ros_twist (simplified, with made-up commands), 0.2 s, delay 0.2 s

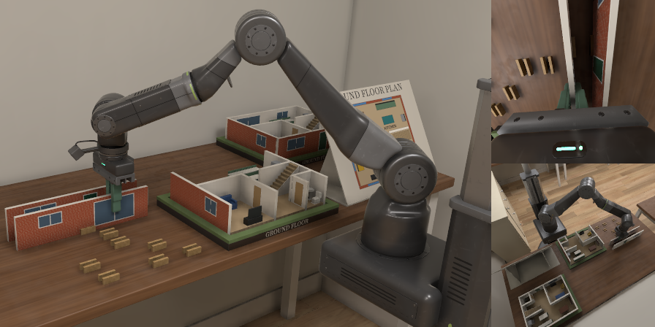R 515 462 849, 0 0 -100, 100 -1 0, 8. Base. Camera -667 1121 1460, 70 -63 -35, -65 -76 6

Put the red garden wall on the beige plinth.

twist: {linear: {x: 0.005, y: -0.019, z: 0.161}, angular: {x: -0.03, y: 0.01, z: -0.22}}
gripper: {position: 0.000}
cmd_vel: {linear: {x: 0.000, y: 0.000}, angular: {z: 0.00}}
